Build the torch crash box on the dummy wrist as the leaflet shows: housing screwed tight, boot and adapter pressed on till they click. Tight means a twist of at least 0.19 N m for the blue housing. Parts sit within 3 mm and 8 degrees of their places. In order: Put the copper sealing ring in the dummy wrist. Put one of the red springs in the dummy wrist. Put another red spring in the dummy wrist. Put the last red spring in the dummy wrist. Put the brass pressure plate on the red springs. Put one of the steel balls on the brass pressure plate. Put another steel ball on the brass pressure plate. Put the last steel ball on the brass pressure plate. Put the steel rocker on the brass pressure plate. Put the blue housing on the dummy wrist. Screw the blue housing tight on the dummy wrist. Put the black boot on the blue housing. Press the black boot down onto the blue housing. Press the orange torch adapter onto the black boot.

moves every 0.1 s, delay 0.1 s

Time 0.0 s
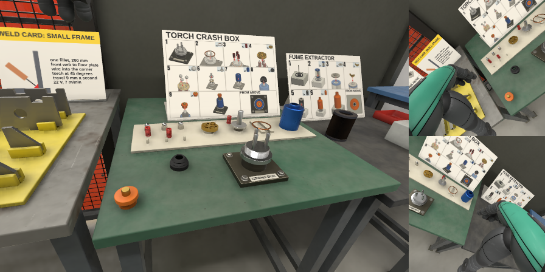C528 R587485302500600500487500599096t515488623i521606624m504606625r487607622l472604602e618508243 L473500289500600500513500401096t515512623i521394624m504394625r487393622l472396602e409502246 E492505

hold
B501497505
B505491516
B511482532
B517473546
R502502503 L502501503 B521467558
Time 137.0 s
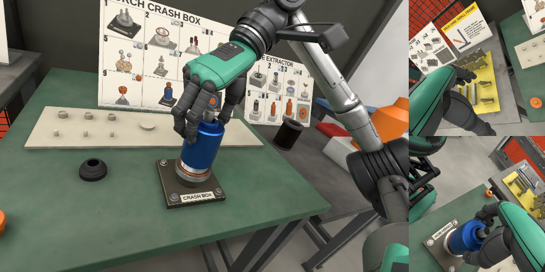C531 R514541314501600500426501432053t515512624i524580625m507579626r490543556l478542551e594536308 L441500264500600500564500423096t515512623i521394624m504394625r487393622l472396602e409500193 E458514

R500501500
Rt500522497
R500501500
R500501500
R500501500
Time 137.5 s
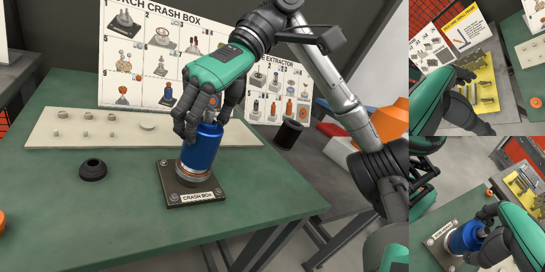C531 R514541314501600500426501432053t514512624i524580625m507579626r490543556l478542551e594536307 L441500264500600500563500423096t515512623i521394624m504394625r487393622l472396602e409500193 E458514

R500502500
R500502500
R501501500501500500500
R501501500
R501501499
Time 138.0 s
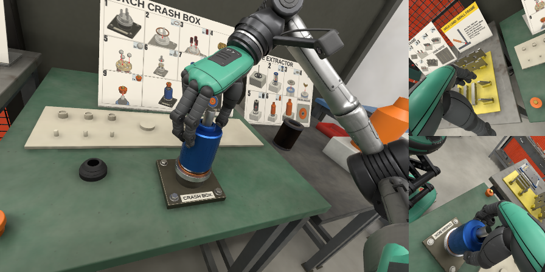C531 R514542314501600500426501432053t514512624i524580625m507579626r490543556l478542551e594537307 L441500264500600500563500423096t515512623i521394624m504394625r487393622l472396602e409500193 E458514

R500499500
hold
hold
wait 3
R501499500500502500500
R501500500500505500500
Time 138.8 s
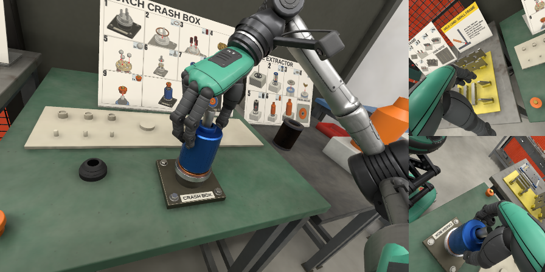C531 R514543314501600500426501432053t515512625i524580625m507579626r490543556l478542551e595537307 L441500264500600500564500423096t515512623i521394624m504394625r487393622l472396602e409500193 E458514

R500500500500510500500
R500501500500515500500
R500501500501519500500
R500501500501520499500
R500500500500520500500
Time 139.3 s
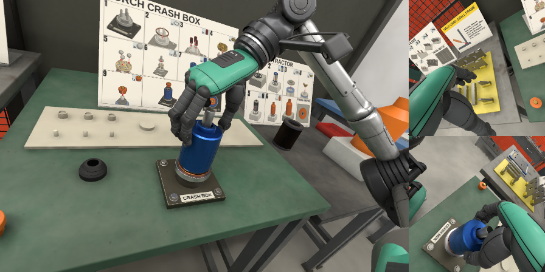C531 R514543314501600500414501449053t514512624i524580625m507579626r490543556l478542551e599536304 L441500264500600500563500423096t515512623i521394624m504394625r487393622l472396602e409500194 E458514

R500500500500519500500t503522497i498489499m500490497
R500500500501519500500
R500500500501520500500
R500500500500520500500
R500500500500519500500
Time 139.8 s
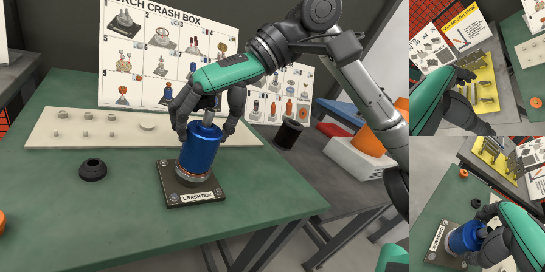C531 R514543314501600500401501483053t514512625i524580625m507579625r490543556l478542551e605535298 L441500264500600500564500423096t515512623i521394624m504394625r487393622l472396602e409500193 E458514

R500500500500519500500
R500500500501520500500
R500500499501520500500
R500500499500519500500
R500500500500519500500
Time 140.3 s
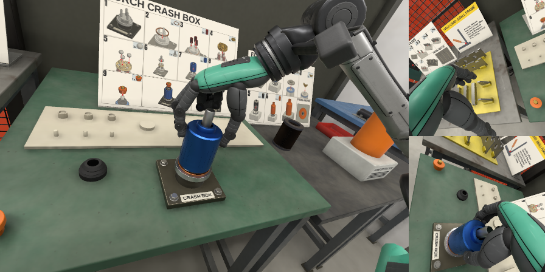C531 R514543314501600500402501520053t514512625i524580625m507579625r490543556l478542551e609534294 L441500264500600500564500423096t515512623i521394624m504394625r487393622l472396602e409500193 E458514

R500500500500520500500
R500501500501520500500
R500501500501519500500
R499500499500519499500
R499500500500520499500
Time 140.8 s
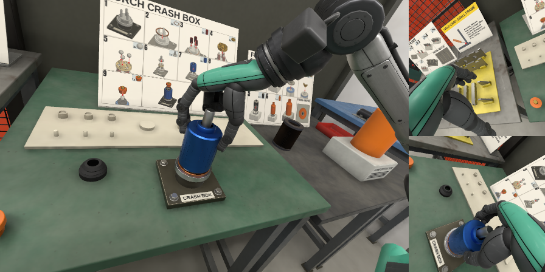C531 R514543315501600501415500553053t514512625i524580625m507579625r490543556l478542551e609534294 L441500264500600500564500423096t515512623i521394624m504394625r487393622l472396602e409500194 E458514

R499500500500520500500
R500500499500519500500
R500501499500519500500
R499501500500519499500t505522497
R499500500501519499500
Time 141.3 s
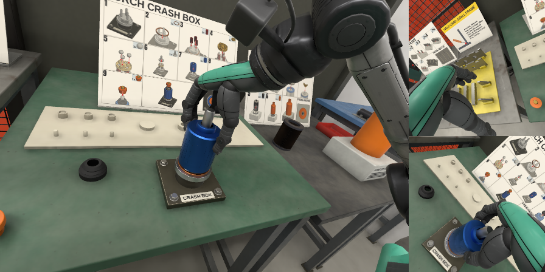C531 R514543314501600500439501580053t513511624i524579625m507579625r490543556l478542551e604535299 L441500264500600500564500423096t515512623i521394624m504394625r487393622l472396602e409500193 E458514

R499500500501520499500
R499500499500516500500
R499500499500508500500
hold
R499500500500500499500
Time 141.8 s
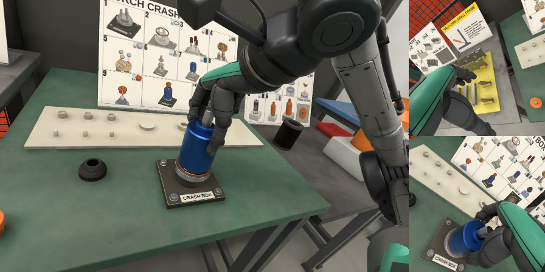C531 R514543314501600500465500594053t514511625i523579625m507579625r490543556l478542551e597535305 L441500264500600500564500423096t515512623i521394624m504394625r487393622l472396602e409500193 E458514

hold
hold
R500499500500500500500
hold
hold
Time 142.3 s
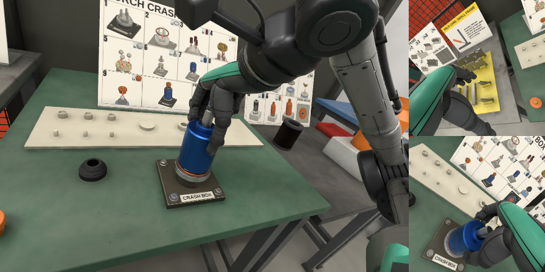C531 R514543314501600500465500594053t515511625i523579625m507579625r490543556l478542551e596535306 L441500264500600500563500423096t515512623i521394624m504394625r487393622l472396602e409500193 E458514

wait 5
Rt502517498i499492499m500493499
Rt501506500i500497500m500498500
Rt500499500i500501500m500501500
Rt500499500i500501500m500501500
Rt500499500i500502500m500502500
Rt500498500i500503500m500502500
Rt501495500i500506500m500507500r500499501l500499501
Rt501492500i500509500m500510500r500499502l500500503
Rt500495500r500498506l500499504
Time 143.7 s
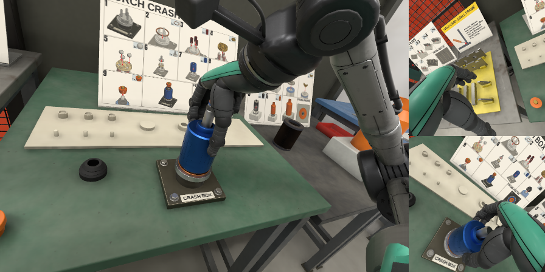C531 R514543314501600500465500594059t515508625i524583626m506582625r490543556l478542551e596535306 L441500264500600500563500423096t515512623i521394624m504394625r487393622l472396602e409500193 E458514

Rr500499504l501498506
R501500499500499500500r501497504
R500501499500492500500r500498503l500500502
R500501499500483500500r500499503l500500502
R500501499499469500500
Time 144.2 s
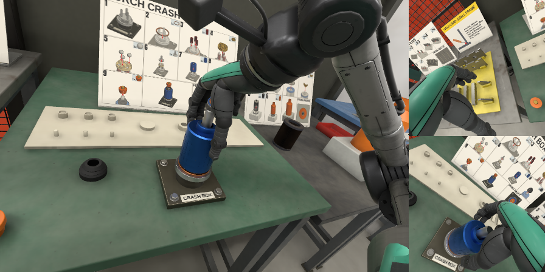C531 R514543314501600500461500592074t515502625i524591626m506591625r490539563l478540558e598535305 L441500264500600500564500423096t515512623i521394624m504394625r487393622l472396602e409500193 E458514

R501500500499457500500
R501499500499451500500r500501501
R501498500499450501500r500501501l501499501
R500498500499450501500r500501501
R500499500499450501500r500500501
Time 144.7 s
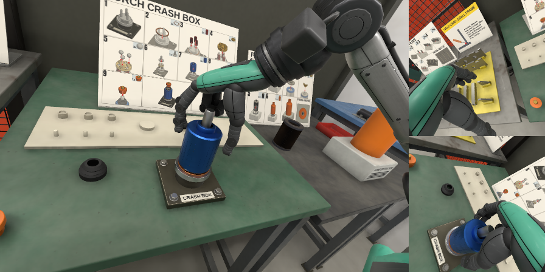C531 R514543314503600500409502541074t515502625i524591626m506591625r490540565l478539559e609534294 L441500264500600500563500423096t515512623i521394624m504394625r487393622l472396602e409500193 E458514

R499500500499450501500r500500501
R500500501499450501500
R500500500499450500500e469508527
R499500500499451500500
R499500500499451500500e459507528
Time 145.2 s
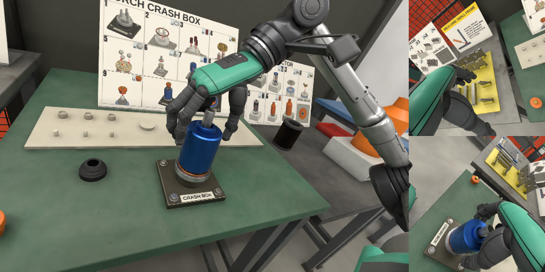C531 R514543314501600500408501460074t515502625i524591626m506591625r490540566l479539560e600537303 L441500264500600500564500423096t515512623i521394624m504394625r487393622l472396602e409500193 E458514

R500501500500453499500
R499499501500470499500
R499498500500489499500
R502499498
hold
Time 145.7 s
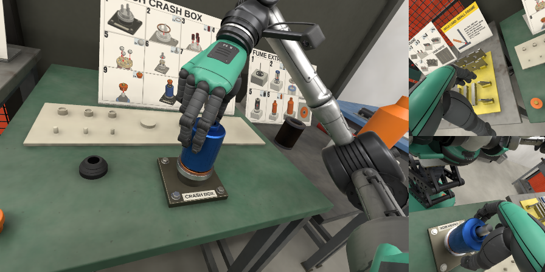C531 R515542314501600500457500410074t515502625i524591626m506591625r490540566l479539560e585538312 L441498264500600500563500423096t515512623i521394624m504394625r487393622l472396602e410499193 E458514

hold
hold
hold
R500499500
hold
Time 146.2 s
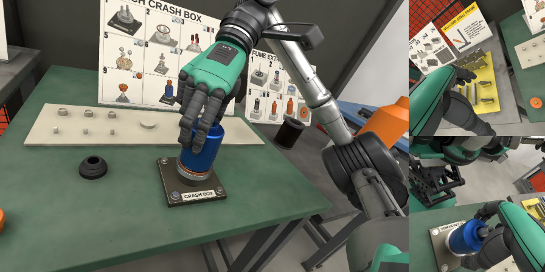C531 R515542314501600500457500410074t515502625i524591626m506591625r490540566l479539560e585539312 L441499264500600500563500423096t515512623i521394624m504394625r487393622l472396602e410500193 E458514

hold
Rt500502500i500498500m500497500
R500500500t500504500i500496500m500495500
Ri500496500m500495500
Rt500504500i500496500m500495500
Rt500504500i500496500m500495500
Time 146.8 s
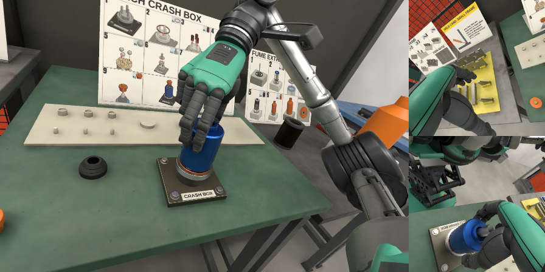C531 R514542314501600500457501410067t515505625i524588626m506587625r490540566l479539560e585539312 L441499264500600500563500423096t515512623i521394624m504394625r487393622l472396602e410500193 E458514

Ri500496500m500495500
Rt500504500i500496500m500495500
Rt500504500i500501500m500501500
Rt500504500i500501500m500501500
Rt500504500
Rt500504500
Rt500499500
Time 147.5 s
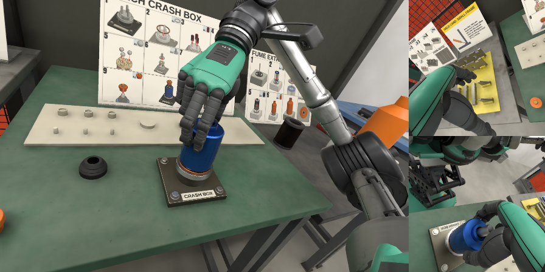C531 R514542314501600500457501410057t515513625i524585626m506584625r490540566l479539560e585539312 L441499264500600500563500423096t515512623i521394624m504394625r487393622l472396602e410500193 E458514

R500501499t500506499i500496500m500496499r500500499l500500499
Rt501514498i499493499m500492498r500500497l500500497
R500501500t501521497i499490499m500490498l501500497
Rr500500497
R500501500t501521497i499490500m500489499r500500497l501501497
hold
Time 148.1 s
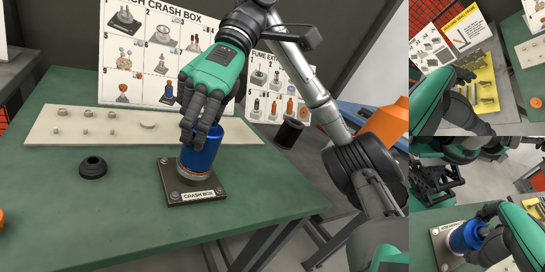C531 R514542314501600500457501410053t515514624i524583625m506582625r490540563l479539557e585539312 L441499264500600500563500423096t515512623i521394624m504394625r487393622l472396602e410500193 E458514

Rr500500497l500500498
Ri499490499r500500497l500500498
R500501500500502500500
R500501500501513500500r500501498l500501498
R500501500501525500500
